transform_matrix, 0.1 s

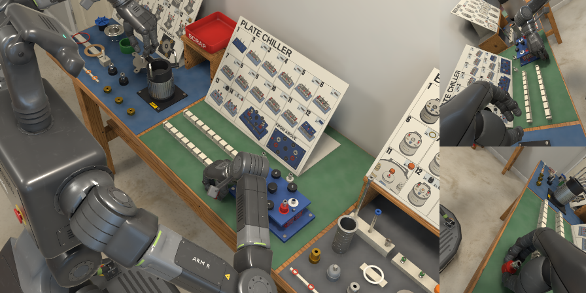R 377 -110 15, -1 0 -100, -6 100 0, 11, tips 15 33 124, 24 61 125, 5 58 125, -10 41 57, -21 39 52. L 402 265 264, 0 0 -100, -39 92 0, 14, tips 15 -32 124, 24 -61 126, 6 -61 125, -10 -40 66, -21 -39 59. Base. Camera -105 -747 1103, 41 53 -75, 79 -61 0
right matrix: -0.998 -0.057 -0.006 0.377 -0.057 0.998 0.002 -0.110 0.006 0.002 -1.000 0.015; gripper: 0.011; thumb: 0.015 0.033 0.124; index: 0.024 0.061 0.125; middle: 0.005 0.058 0.125; ring: -0.010 0.041 0.057; little: -0.021 0.039 0.052
left matrix: -0.921 -0.389 -0.002 0.402 -0.389 0.921 -0.003 0.265 0.003 -0.002 -1.000 0.264; gripper: 0.014; thumb: 0.015 -0.032 0.124; index: 0.024 -0.061 0.126; middle: 0.006 -0.061 0.125; ring: -0.010 -0.040 0.066; little: -0.021 -0.039 0.059
base: 0.000 0.000 0.000

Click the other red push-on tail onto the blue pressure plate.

right matrix: -0.998 -0.057 -0.006 0.377 -0.057 0.998 0.002 -0.111 0.006 0.002 -1.000 0.027; gripper: 0.000; thumb: 0.016 0.046 0.120; index: 0.022 0.054 0.123; middle: 0.005 0.051 0.122; little: -0.021 0.040 0.052
left index: 0.024 -0.061 0.125
